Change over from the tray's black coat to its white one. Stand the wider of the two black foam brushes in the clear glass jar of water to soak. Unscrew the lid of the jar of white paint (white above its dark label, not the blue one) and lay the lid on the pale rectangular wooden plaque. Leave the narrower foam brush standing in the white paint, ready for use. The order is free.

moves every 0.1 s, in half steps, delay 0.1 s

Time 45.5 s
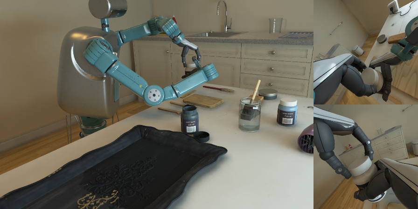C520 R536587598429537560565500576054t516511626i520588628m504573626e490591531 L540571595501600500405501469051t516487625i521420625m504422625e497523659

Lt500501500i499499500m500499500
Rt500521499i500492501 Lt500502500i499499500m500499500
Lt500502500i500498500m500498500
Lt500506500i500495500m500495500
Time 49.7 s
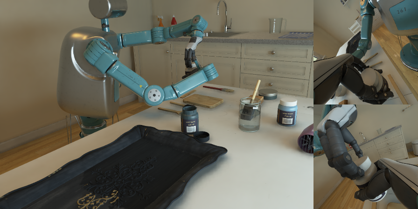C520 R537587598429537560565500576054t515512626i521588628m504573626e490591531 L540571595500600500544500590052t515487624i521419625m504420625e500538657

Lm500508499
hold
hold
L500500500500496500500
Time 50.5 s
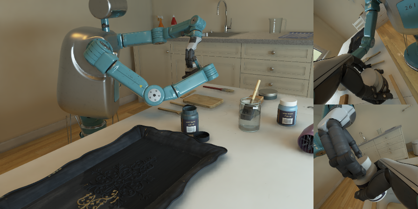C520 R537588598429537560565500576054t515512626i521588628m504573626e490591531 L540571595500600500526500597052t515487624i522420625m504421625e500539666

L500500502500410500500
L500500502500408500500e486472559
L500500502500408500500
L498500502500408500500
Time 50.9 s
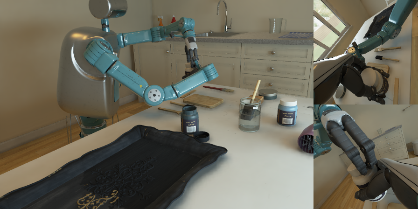C520 R536588598429537560565500576054t514512626i521588628m504574626e490591531 L540571595500600500462500593052t515487624i522420625m504421625e497535679

L498500502500408500500
L500500500502408500500t503481498i499513499
L500500500502408500500e501454458
L498500500502406502500
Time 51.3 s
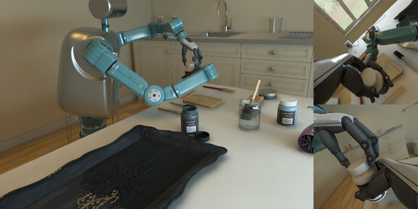C520 R536587598429537560564500576054t515512626i520588628m504574626e490591531 L540571595500600499418500557052t515488624i522420625m504421625e496529678

L498500500502406502500
L498500500502410502500
L498500500502426500500e501482430
L498500500502446500500
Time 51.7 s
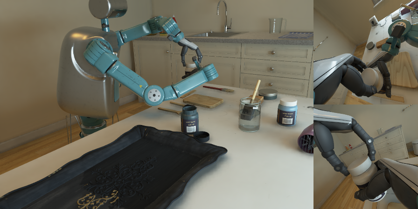C520 R536588598429537560565500576054t515512626i520588628m504573626e490591531 L540570595500600499401500487052t516487625i522420625m504421626e497521662

L498500500502470502500
L498500500502490502500
hold
hold
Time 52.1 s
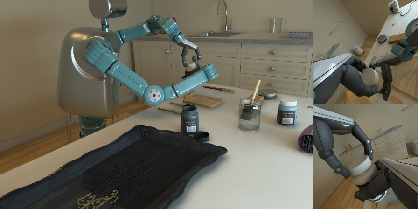C520 R536588598429537560565500576054t515512626i520588628m504573626e490591531 L540570595500600500405500469052t516488625i522420625m504421626e497521658

Lt501490499i499507499m500504499
Lt499500500i500501500m500501500
Lt500501500i500499500m500499500
Lt500501500i500498500m500498500
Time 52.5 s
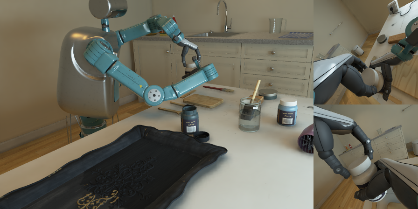C520 R536587598429537560565500576054t515512626i520588628m504573626e490591531 L540570595500600500405500469054t516488625i521419625m504421626e497521658

Lt500501500i500498500m500498500
Lt500502500i500498500m500497500
R500498500 Lt500508500i500492500m500491500
Lt500506499i500493500
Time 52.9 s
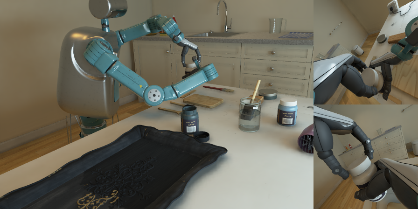C520 R537587598429537560565500576054t515512626i521588628m504573626e490591531 L540570595500600500405500469059t516491625i522416625m503417626e497521658

Li500496500m501495499
Lt500501500
hold
hold
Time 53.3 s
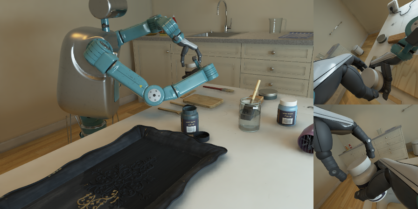C520 R537587598429537560565500576054t515512626i521588628m504573626e490591531 L540570595500600500405500469071t516496624i522410625m504410625e497521658

hold
hold
L500500500500510500500
L500500500500528500500
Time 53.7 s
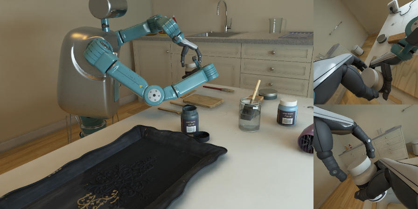C520 R537587598429537560565500576054t515512626i521588628m504573626e490591531 L540570595500600500404500472071t516496625i522410625m504410625e497521659

L500500500500550500500
L500500500500572500500
L500500500500586500500e496516573
L500500502498590502500
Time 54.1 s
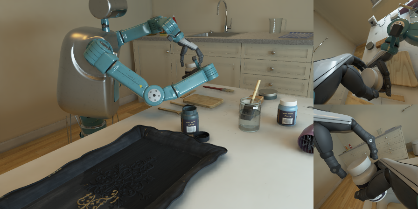C520 R537587598429537560565500576054t515512626i521588628m504573626e490591531 L540571595500600501402500520071t516496625i522410625m504410625e497523671

L500500500498592502500
L500500500498592500500
L500500500498590500500
L500498502500590500500
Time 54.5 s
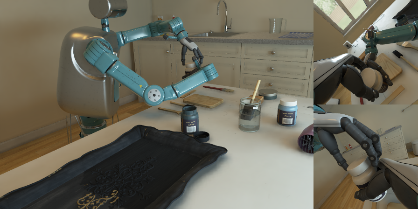C520 R537587598429537560565500576054t515512626i521588628m504573626e490591531 L540571595500600500435499576071t516496625i522410625m504410625e496531680

L502498500500592500500
L502500500500592500500
L500502500500592500500
L500500500500592500500
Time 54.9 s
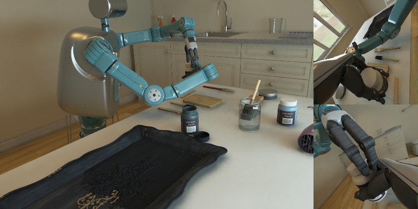C520 R537587598429537560565500576054t515512626i521588628m504573626e490591531 L540570595500600500488500599071t516496625i522410625m504410625e498537676

L500500498500582500500
L498500498500564500500
Rt501520499 L498500500500540498500t499496500i499506500m500505500
L500500500500518498500
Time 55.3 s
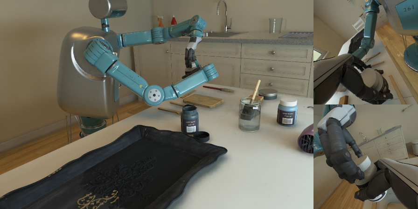C520 R537587598429537560565500576054t514512626i521588628m504573626e490591531 L540570595499600499542501591069t515496625i521412625m504411625e500538658

Lt500496500i500505500m500505500
L500500500502500500500t500496500i500505500m500505500
Lt500496500i500505500m500505500
Lt500496500i500505500m500505500
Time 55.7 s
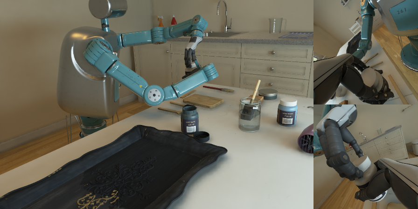C520 R537587598429537560565500576054t514512626i521588628m504573626e490591531 L540570595500600500544500590057t515491625i521418625m505418625e500538656

Lt500496500i500499500m500505500
Lt500498500i500502500m499500500
Lt500491499i500507499m500502499
Lt501484498i500512499m500504499
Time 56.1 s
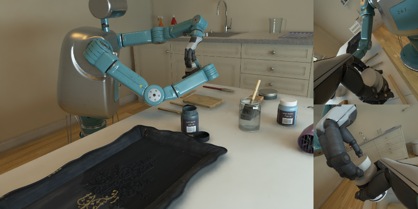C520 R537587598429537560565500576054t514512626i521588628m504573626e490591531 L540570595500600500544500590055t515489625i521419625m504419625e500538656

Lt501482498i500512499m500506499
Rt504520499 L500498502t501481498i499514499m500508499
Li499514498
hold
L502500500
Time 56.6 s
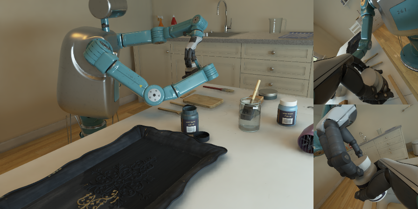C520 R537587598429537560565500576054t515512626i521588628m504573626e490591531 L540570595500600500544500590052t515488625i521420625m504420625e500538657

hold
hold
hold
L500500500500490500500e500494520
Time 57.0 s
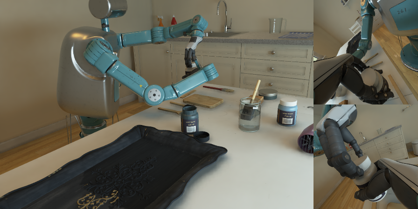C520 R537587598429537560565500576054t515512626i521588628m504573626e490591531 L540570595499600500544501590052t515488625i521420625m504421625e500538656

L500500500502472500500e499500542
L500500502502448500500
L500500502500426500500
L500500502500412498500e488490585
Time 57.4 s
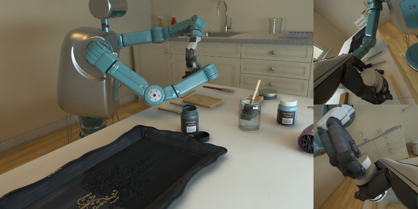C520 R537587598429537560565500576054t514512626i521588628m504573626e490591531 L540570595499600501526500597052t515488625i521421625m504421625e500538664

L500500502500408498500
L500500502500408500500
L500500502500408500500
L500500502500408500500
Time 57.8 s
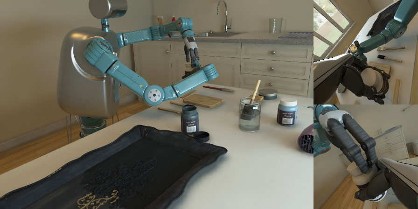C520 R536587598429537560564500576054t514512626i520588628m504574626e490591531 L540570595500600500455500589052t515488625i521421625m504421625e497532680

L498500502502408500500e493446488
L498500502502406502500
L500500500502406502500
L500500500502408500500
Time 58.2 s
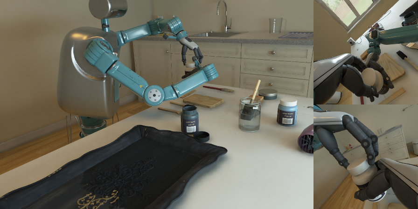C520 R536587598429536560564500577054t515512626i520588628m504573626e490591531 L540570595500600499409500542052t515488625i521421625m504421625e496523674

L498500500502408500500e502472426
L498500500502418500500
L498502500502436500500
L498502500502460500500
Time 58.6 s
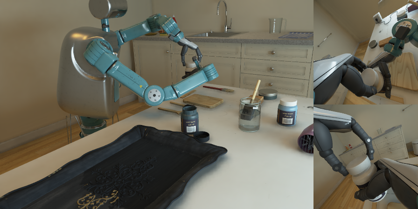C520 R536588598429537560565500576054t515512626i520588628m504573626e490591531 L540570595500600500402500482052t515488625i521421625m504421625e496519660

L500502500502482502500
hold
L498502500500500500500
hold
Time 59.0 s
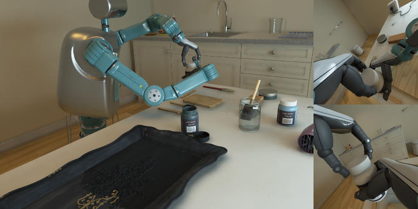C520 R536588598429537560565500576054t515512626i520588628m504573626e490591531 L540570595500600500405500469052t515488625i521421625m504421625e496519658

hold
L500498500
L500496500
L500492500
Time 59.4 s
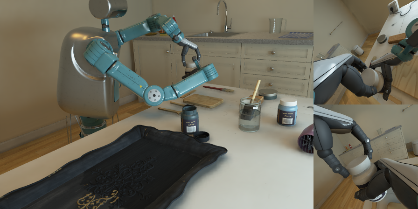C520 R537587598429537560565500576054t515512626i520588628m504573626e490591531 L540570595500600500405500469052t515488625i521421625m504421625e496519658

L500490500
L500490500e496488498
L500490500
L500492500
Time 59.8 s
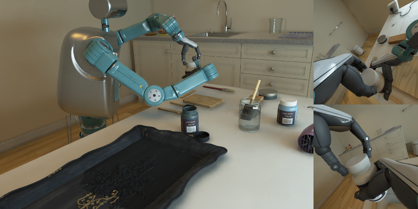C520 R537587598429537560565500576054t515512626i521588628m504573626e490591531 L540568595500600500405500469052t515488625i521421625m504421625e496517658

L500496500
hold
Rt502520499m501494499
hold
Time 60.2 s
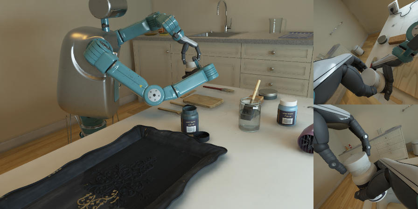C520 R537587598429537560565500576054t515512626i521588628m504573626e490591531 L540567595500600500405500469052t515488625i521421625m504421625e496517658

L500494500
L500486500
R502498494 L500476500
R503498484500502500500 L500472500
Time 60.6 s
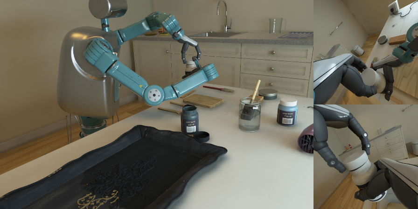C520 R537587598429537560565500576054t514512626i521588628m505573626e490591531 L540565595500600500405500469052t515488625i521421625m504421625e495516658

R506498467500506500500 L500474500
R506496447500510500500 L500478498
R509494429500514500500 L500484498
R513492413500516500500
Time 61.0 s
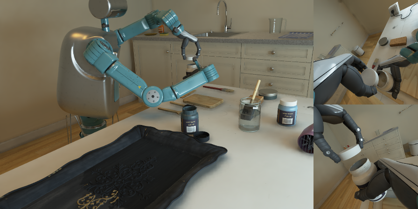C520 R538587589433537564569500572054t514512626i521588628m505573626e487592524 L540560595500600500405500469052t515488625i521421625m504421625e494514657

R515488403498518500500
R516480396498518500500 L500502500
R516474394500520500500 L502508494500506500500
R518468392500522500500 L505518484500514500500
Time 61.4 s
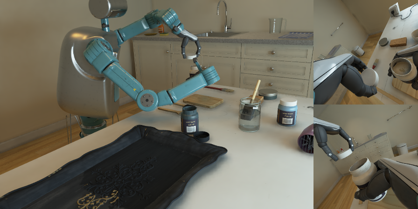C520 R541584569442537572578500562054t514512626i521588628m505573626e483591512 L540560594500600500405500470052t515488625i521421625m504421625e495514657

R518466390500524500500 L512532467500526500500
R518464388500524500500 L516546453500536500500
R518466388500524500500 L522560442500546500500e517556481
R518468388500524500500 L523570434500552500500e516566477
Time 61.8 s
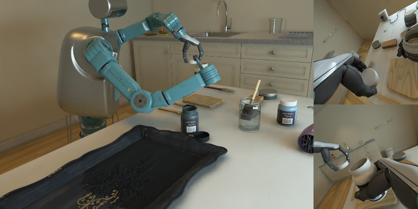C520 R545577545456537582588500547054t514512626i521588628m505573626e480586500 L543568587500600500400500490052t515488625i521421625m504421625e497522654

R518472388500526500500 L525580432498552500500e512566475
R517476386498528500500 L523588434498552500500e508566471
R518484388498530500500 L522592442498546498500e506580471
R518490390500534500500t504520499i499487500 L516594453498536498500e502582474
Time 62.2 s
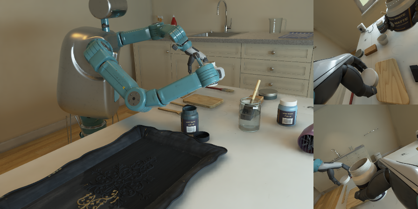C520 R550571522473537589596501529054t514512626i521588628m505573626e476580491 L548585573499600501404499528052t515488625i521421625m504421625e499537648

R516496394500538500500 L512590467498526498500e498568478
R512498399498542500500 L507578481500516498500e495560484
R509500405498546500500 L501560492e493552492
R509502409500548500500 L500544498498502500500
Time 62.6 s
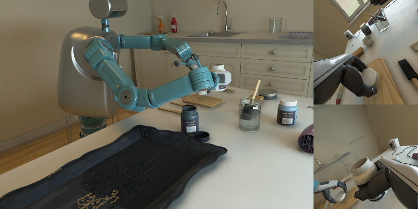C520 R554570499499537593600501501051t516512626i520585628m505573627e469579485 L550603567500600501410499544052t515488625i521421625m504421625e498550644

R509502411500548500500t502520499i500491501m500493498 L502526500
R507502413498548500500 L500514500
R507502413498550500500 L500506500
R509502413500550500500
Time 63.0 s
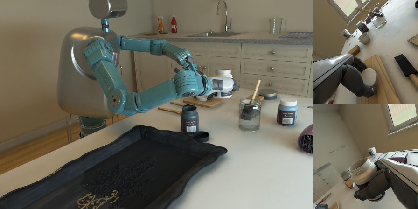C520 R557571480532537587594501466053t515512626i520587628m504573627e460581481 L550608566500600500410500544052t515488625i521421625m504421625e498553644

R510502415500548500500
R510504415498548500500
R509506413498550500500
R509510413500550500500
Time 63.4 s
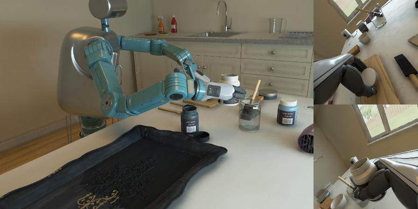C520 R560572461560538571576500435053t515512626i520588628m504573627e456582480 L550608566500600500410500544052t515488625i521421625m504421625e498553644

R509516411500550500500
R511520411500550502500
R511522411500548502500
R513524413498548500500
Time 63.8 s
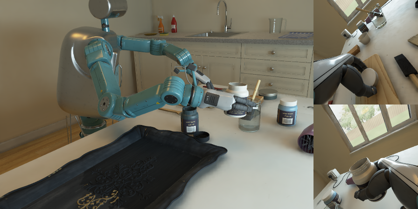C520 R562575441581537545548501413053t515512626i520588628m504573627e455583480 L550608566500600500410500544052t515488625i521421625m504421625e498553644

R512532417498546500500t501519499
R512542425498542500500
R509554437500534502500
R508566449500526502500
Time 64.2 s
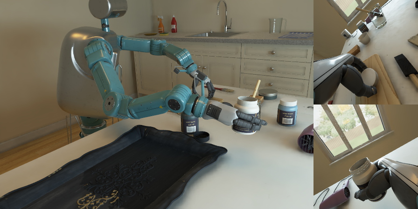C520 R564582422591537518519500402053t514512626i520587628m504573627e462583483 L550608566500600500410500544052t515488625i521421625m504421625e498553644

R507572463500520500500
R506576477500514500500
R505572488
R504562496
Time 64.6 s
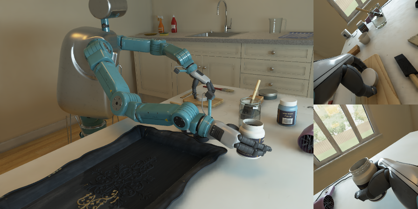C520 R565597415593537507507500400053t514512626i520587628m504573627e467583486 L550608566500600500410500544052t515488625i521421625m504421625e498553644

R500546498
R500532500
R500520500500502502500
R500510500
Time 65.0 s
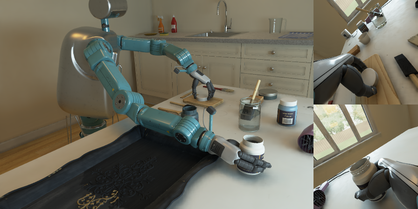C520 R565606414593537506507500400053t514512626i520587628m504573627e468582486 L550608566500600500410500544052t515488625i521421625m504421625e498553644

R500508500500500502500
Lt501480497i498513498m501507498
hold
hold
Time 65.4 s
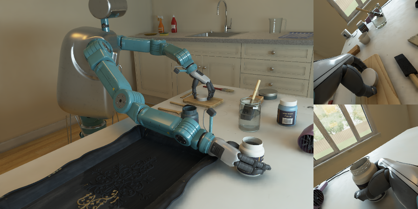C520 R565607414593537506506500400053t515512626i520587628m505573627e468582486 L550608566500600500410500544052t515488625i520421625m504421625e498553644

R500500500500500500500
hold
hold
hold
